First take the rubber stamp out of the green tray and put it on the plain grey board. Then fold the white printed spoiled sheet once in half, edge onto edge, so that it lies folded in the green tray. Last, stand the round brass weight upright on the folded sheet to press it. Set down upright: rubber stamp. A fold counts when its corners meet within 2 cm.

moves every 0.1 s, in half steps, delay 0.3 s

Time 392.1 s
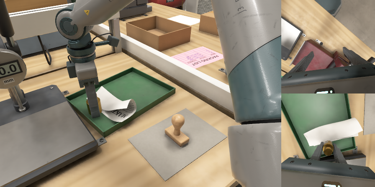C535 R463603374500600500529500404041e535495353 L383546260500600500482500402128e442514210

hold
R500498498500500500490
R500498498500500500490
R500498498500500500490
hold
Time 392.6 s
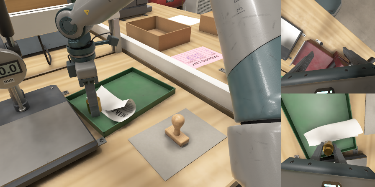C535 R462603375501600500529500404041e535495353 L383546260500600500482500402128e442514210

hold
R502498498
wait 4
R502496498486500497500
R502492498472500493500
R500488500460500488500
R500486500455500486500
R500486500451500486500
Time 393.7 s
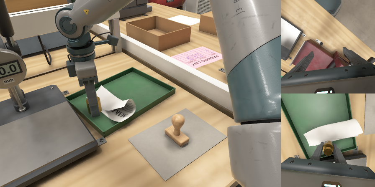C535 R462603375501600498529498404041e534496353 L383546260500600500482500402128e442514210

R500486498451500486500
R500486500450500488500
R500486500454500488500
R502490500466500493500
R502494498480500495500
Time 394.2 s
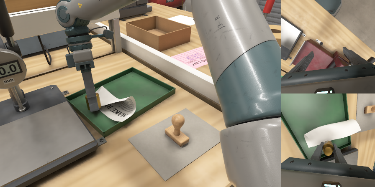C535 R462601375510594469527467410041e529507362 L383546261500600500482500402128e442514210

hold
R502498496
hold
hold
R506498498498486500500
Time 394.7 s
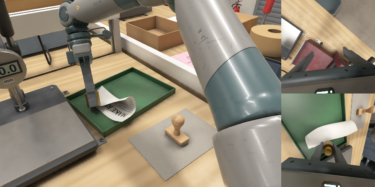C535 R462599376515587453525450417041e523516366 L383546261500600500482500402128e442514210

R508498498500472500500e476512501
R512500499500460500500
R512500499502458502500
R512500499504458504500
R512502501508458506500
R512502501512460509500
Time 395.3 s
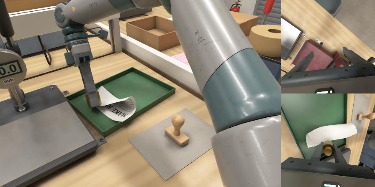C535 R463599376521587455536450421041e521516366 L383546260500600500482500402128e442514211

R512504501514462511500
R512504501517464515500
R510504500517466515500
R508504500513474513500
hold
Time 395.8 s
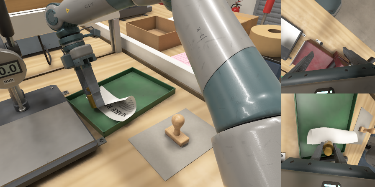C535 R465600376528590467558457431041e520514364 L383546260500600500482500402128e443515211

R502500498
hold
hold
hold
R504498500500486500500
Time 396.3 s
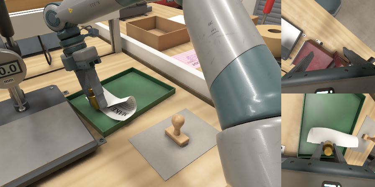C535 R466601377526594478570466437041e526512364 L383546260500600500482500402128e443515211

R508500502500470502500
R510500504500456502500
R512500507502452504500
R512500507502450504500
R512500509502450506500
R510502506502454508500e522512511
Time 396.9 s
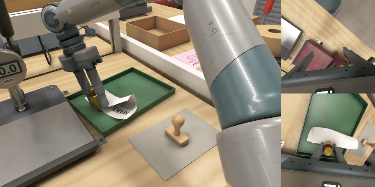C535 R467601378528594482579467448041e526511364 L383546260500600500482500402128e443515211

R508502506503458512500
R508504504505466520500
R506506504507474526500
R506506502505484522500
Le501512512
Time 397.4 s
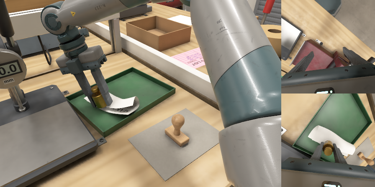C535 R468601379526596493593473474041e530512365 L383546260500600499482500402128e442514210

R502500498
R502500496500498502500
hold
hold
hold
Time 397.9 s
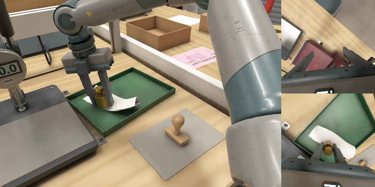C535 R469602380516599498597484482041e540515367 L383546260500600500482500402128e442514210

R502500498500500506500
R502500498501500512500
R502502498503500520500
R502502498505500522500
R502498496503500520500
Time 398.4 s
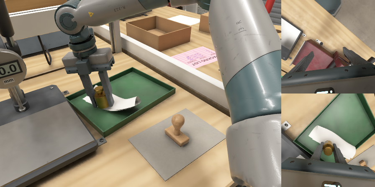C535 R469602380514599498598486483041e541516367 L383546261500600500482500402128e442514210

R502494496503500514500
hold
hold
hold
hold
